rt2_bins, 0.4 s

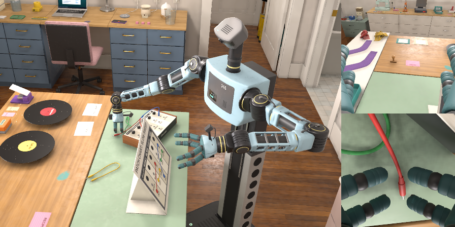R 429 -523 15, 8 22 -97, 39 89 23, 19, tips 19 -18 109, 19 17 109, -19 17 109, -19 -17 109. L 544 328 520, 88 -45 -15, -45 -89 0, 112, tips 19 66 131, 19 -66 131, -19 -66 131, -19 66 131. Base. Camera 1134 1234 1374, -43 -72 -54, -86 50 2

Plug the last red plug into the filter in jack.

0 128 129 124 128 128 128 212 128 128 128 128 128 128 128 128 128 128 128 128 128 128 128 128 128 128 0 128 128 128 128 128 128 128 128 128 128 128 128 128 128 128
